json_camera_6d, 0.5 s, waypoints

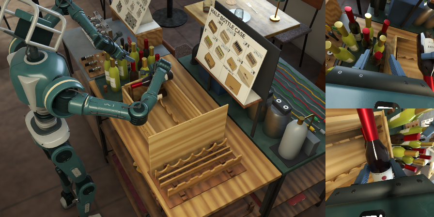R -55 -151 1883, -28 24 93, -37 -92 13, 57. L -184 -284 1959, 62 25 74, 49 62 -62, 55. Base. Camera 1483, 0 -70 -72
{"right": {"position": [-0.055, -0.151, 1.883], "rotation": [-0.886, 0.306, -0.347, -0.369, -0.920, 0.132], "gripper": 0.057}, "left": {"position": [-0.184, -0.284, 1.959], "rotation": [0.612, -0.745, -0.267, 0.486, 0.620, -0.616], "gripper": 0.055}, "base": [0.000, 0.000, 0.000]}

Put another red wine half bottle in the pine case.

{"right": {"position": [-0.052, -0.073, 1.958], "rotation": [-0.870, 0.356, -0.341, -0.414, -0.903, 0.116], "gripper": 0.047}, "left": {"position": [-0.181, -0.273, 1.973], "rotation": [0.619, -0.737, -0.274, 0.480, 0.630, -0.610], "gripper": 0.055}, "base": [0.000, 0.000, 0.000]}
